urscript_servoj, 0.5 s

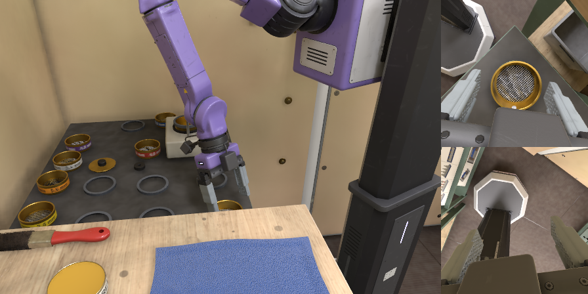R joints 154 31 56 136 -23 -74 77, 290 -80 1126, 0 0 -100, 34 -94 0, 94. L joints 141 52 -57 140 33 14 85, 21 406 842, -35 -9 -93, -25 97 0, 88. Torso joints 826. Base. Camera -528 729 1339, 76 -42 -49, -48 -88 -1
servoj([2.6949, 0.5378, 0.9758, 2.3755, -0.4082, -1.2841, 1.3425]) # right
rq_move(0) # right
servoj([2.4695, 0.9147, -0.9940, 2.4461, 0.5717, 0.2383, 1.4765]) # left
rq_move(16) # left
set_torso([0.826])
set_base([0.000, 0.000, 0.0000])

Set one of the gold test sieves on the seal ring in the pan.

servoj([2.6954, 0.5385, 0.9756, 2.3763, -0.4085, -1.2840, 1.3426]) # right
servoj([2.3657, 0.9944, -0.8920, 2.3515, 0.6044, 0.2508, 1.4507]) # left
set_base([0.000, 0.000, -0.0005])
